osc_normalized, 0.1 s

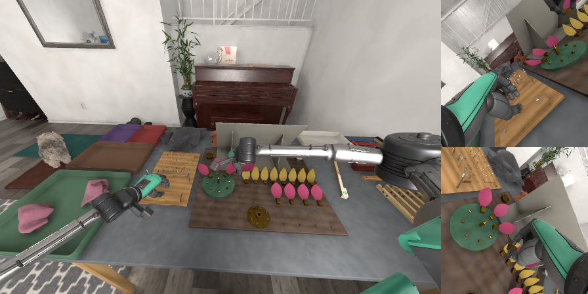R 506 -237 143, 1 -26 -97, 100 1 1, 2, tips 15 35 124, 16 59 125, 7 45 63, -10 42 56, -22 42 51. L 545 74 81, 34 -25 -91, -72 55 -42, 15, tips 15 -31 125, 21 -62 126, 4 -62 126, -12 -62 122, -28 -65 109. Base. Camera 108 -27 591, 76 -25 -60, -30 -95 2

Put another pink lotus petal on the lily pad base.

[0.068, 0.040, -0.072, -0.001, -0.005, -0.097, 1.00, 0.000, 0.000, 0.000, 0.000, 0.000, 0.000, 0.000, 0.000, 0.000, 0.000, 0.000, 0.000, 0.000, 0.000, 0.000, 0.000, 0.000, 0.000, 0.000, 0.000, 0.000, 0.68, 0.000, 0.000, 0.000, 0.000, 0.000, 0.000, 0.000, 0.000, 0.000, 0.000, 0.000, 0.000, 0.000, 0.000, 0.000, 0.000, 0.000, 0.000]
